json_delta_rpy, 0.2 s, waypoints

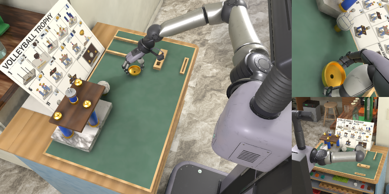R 498 -282 34, 0 0 -100, 82 58 0, 48, tips 12 8 104, 20 69 105, 5 68 106, -8 35 49. Base. Camera 207 372 866, 19 -53 -83, -94 -33 -1

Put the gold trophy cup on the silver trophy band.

{"arm": {"position": {"x": 0.1, "y": 0.0, "z": 9.5}, "grip": 0.41, "thumb": {"thumb_x": 0.5, "thumb_y": 15.3, "thumb_z": -1.7}, "index": {"index_x": -0.8, "index_y": -6.6, "index_z": -0.6}, "middle": {"middle_x": -0.1, "middle_y": -8.0, "middle_z": -1.4}, "ring": {"ring_x": 0.0, "ring_y": 0.4, "ring_z": -0.9}}, "base": {"forward": 0.1, "left": 0.0, "turn_left": 0.0}}
